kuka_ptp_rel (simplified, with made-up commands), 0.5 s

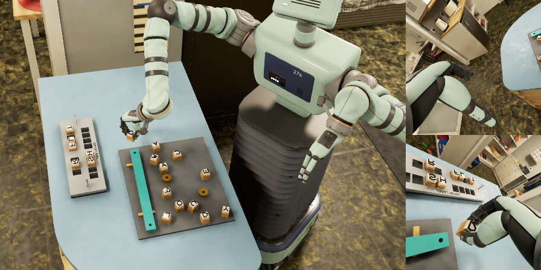R joints 122 56 -127 96 -120 95 -69, 552 -300 92, -1 0 -100, 15 -99 0, 21, tips 12 22 104, 17 55 106, 3 56 105. L joints 89 89 -37 116 124 -112 87, 484 284 336, 0 0 -100, -100 0 0, 81, tips 13 10 103, 18 -89 104, 3 -90 105. Torso joints 184. Base. Camera 1359 541 1308, -57 -39 -72, -63 77 8

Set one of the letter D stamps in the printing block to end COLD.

R: PTP_REL {A1 -3.64, A2 13.69, A3 0.48, A4 1.94, A5 -10.49, A6 -14.80, A7 -15.53}
R: GRIP(6.2)
L: PTP_REL {A1 -0.50, A2 -0.09, A3 -0.02, A4 0.14, A5 -0.44, A6 0.38, A7 -0.11}
SET_torso({t1 2.0})
